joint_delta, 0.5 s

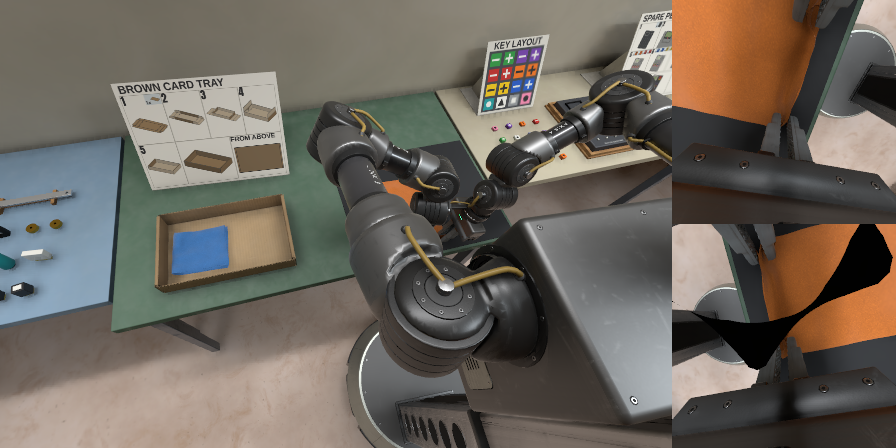R joints 79 11 -121 113 -47 -24 89, 360 -29 798, 0 26 -96, 100 8 2, 11. L joints 77 9 -117 115 -69 -26 110, 349 91 796, 3 0 -100, -100 -8 -3, 11. Torso joints 779. Base. Camera 13 389 1606, 47 -12 -88, -17 -98 4

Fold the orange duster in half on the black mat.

R500500501487502505489489 L501503502480504512477489 B500500500
